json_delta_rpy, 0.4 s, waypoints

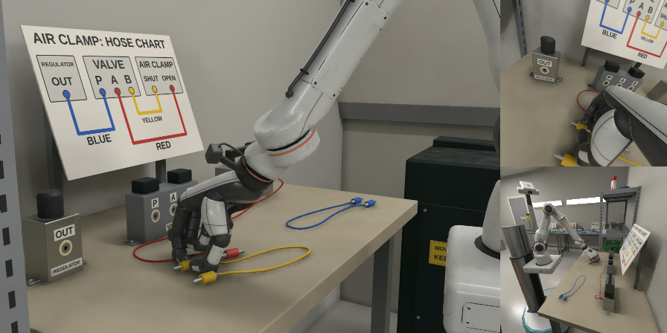R 592 137 -3, 16 25 -96, 86 -51 1, 0, tips 25 49 154, 27 79 156, 9 62 101, -14 57 90, -30 56 81. Base. Camera 190 891 338, 35 -92 -19, -93 -36 0

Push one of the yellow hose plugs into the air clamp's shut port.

{"arm": {"position": {"x": 0.0, "y": 0.0, "z": 2.0}, "grip": 0.01, "thumb": {"thumb_x": 1.4, "thumb_y": 10.2, "thumb_z": -3.8}, "index": {"index_x": 1.4, "index_y": -8.9, "index_z": -4.8}, "middle": {"middle_x": 0.1, "middle_y": 0.2, "middle_z": -6.8}, "ring": {"ring_x": 0.1, "ring_y": 1.0, "ring_z": -6.4}, "little": {"little_x": 0.3, "little_y": 1.6, "little_z": -5.2}}, "base": {"forward": -0.1, "left": -0.2, "turn_left": 0.0}}
